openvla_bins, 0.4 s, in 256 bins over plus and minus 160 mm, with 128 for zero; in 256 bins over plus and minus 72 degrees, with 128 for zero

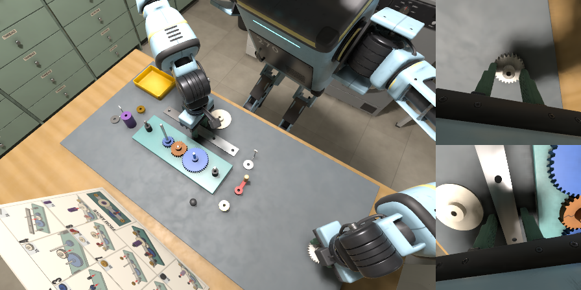R -62 -55 761, 1 45 89, -58 73 -36, 41. L 263 273 579, 0 44 90, 35 84 -42, 40. Base. Camera 676, 0 -45 -89

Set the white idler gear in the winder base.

127 125 119 128 128 128 96 128 128 128 128 128 128 92 128 128 128
